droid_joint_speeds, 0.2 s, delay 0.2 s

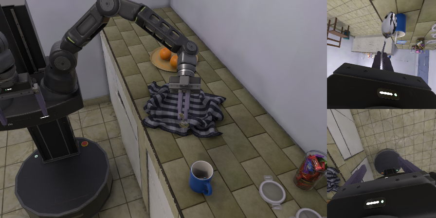R joints -40 21 6 94 -16 81 51, 388 51 268, 0 0 -100, 0 -100 0, 110. L joints 80 21 30 85 48 62 65, 528 547 231, 81 -39 -44, 48 87 10, 9. Torso joints 569. Camera 1091 252 879, -67 26 -70, 35 94 2

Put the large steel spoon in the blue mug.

[0.00, 0.00, 0.00, 0.02, 0.00, -0.02, 0.00, 0.00, -0.42, 0.49, 0.07, -0.44, 0.09, -0.47, 0.28, 1.00, 0.007]
